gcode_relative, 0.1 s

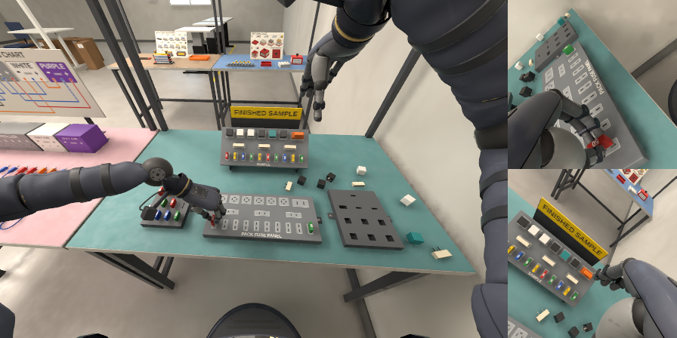R 494 -123 399, 0 0 -100, 100 0 0, 96, tips 15 -12 123, 21 106 124, 4 106 125, -13 107 122, -28 104 102. L 403 132 62, 0 -4 -100, 7 100 -4, 5, tips 15 -37 124, 24 -57 125, 6 -56 126, -10 -43 55, -22 -42 51. Base. Head 0 45. Camera 132 0 557, 71 0 -71, 0 -100 0

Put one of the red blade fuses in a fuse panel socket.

T2 G91 G1 X0.1 Y0.0 Z-0.6 A0.3 B0.0 C0.0 S0.0
